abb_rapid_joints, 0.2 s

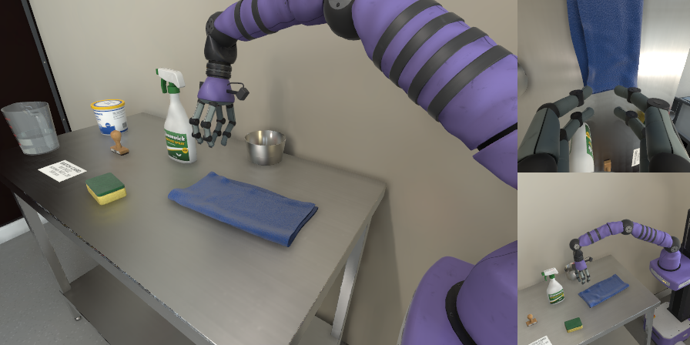R joints 23 55 16 51 1 79 -105, 683 -122 126, -1 24 -97, -2 97 24, 31, tips 18 -24 147, 18 23 147, -18 23 146, -18 -23 147. Torso joints 535. Camera 205 356 398, 50 -72 -48, -82 -58 1
MoveAbsJ [22.8,54.9,15.7,51.1,0.7,78.6,-104.6], vmax, fine, tool0;
g_MoveTo 30.9;
Set_thumb [18.4,-23.7,147.0];
Set_index [18.4,23.2,146.6];
Set_middle [-18.4,23.0,146.4];
Set_ring [-18.4,-23.5,146.7];
Set_torso [534.5];

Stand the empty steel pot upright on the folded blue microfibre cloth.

MoveAbsJ [23.0,52.7,13.6,54.2,1.2,75.6,-98.0], vmax, fine, tool0;
g_MoveTo 30.8;
Set_thumb [18.3,-23.5,147.0];
Set_index [18.4,23.9,146.5];
Set_middle [-18.4,22.8,146.4];
Set_ring [-18.4,-23.7,146.6];
